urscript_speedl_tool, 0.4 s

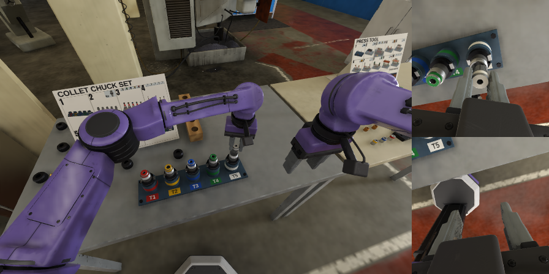R 247 368 228, 0 100 1, 98 0 19, 59. L 109 468 367, 0 100 -1, 99 0 -16, 24. Base. Head 0 49. Camera 1472, 0 75 66, 100 0 0

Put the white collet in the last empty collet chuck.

speedl(in_tool([0.000, 0.000, 0.000, 0.00, 0.00, 0.00]), a=5) # right
rq_move(94) # right
speedl(in_tool([-0.008, -0.007, 0.022, 0.00, 0.00, 0.00]), a=5) # left
rq_move(254) # left
set_base([0.000, 0.000, 0.000])
set_head([0.00, 0.00])
